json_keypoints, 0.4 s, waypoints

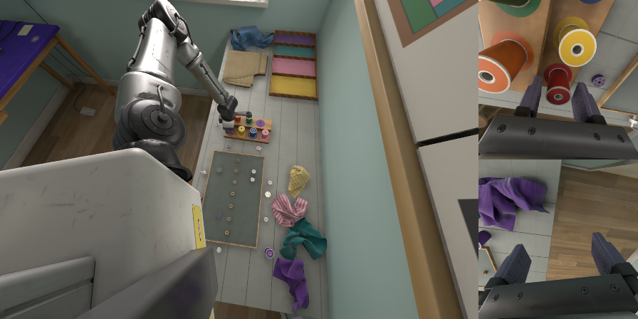R 293 -321 149, 0 0 -100, 0 -100 0, 94. L 215 531 64, 0 0 -100, -26 -97 0, 48. Head 79 69. Camera 171 55 815, 7 35 -93, 98 -20 0
{"right": {"points": [292.9, -321.5, 268.6, 292.9, -264.5, 148.6, 292.9, -378.5, 148.6]}, "left": {"points": [215.2, 531.5, 183.8, 206.6, 498.8, 63.8, 224.0, 564.1, 63.8]}, "head": [1.371, 1.200]}

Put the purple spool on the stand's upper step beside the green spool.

{"right": {"points": [292.9, -321.4, 268.6, 292.9, -264.4, 148.6, 293.0, -378.4, 148.6]}, "left": {"points": [215.3, 523.0, 225.5, 206.8, 490.2, 105.5, 224.3, 555.5, 105.5]}}
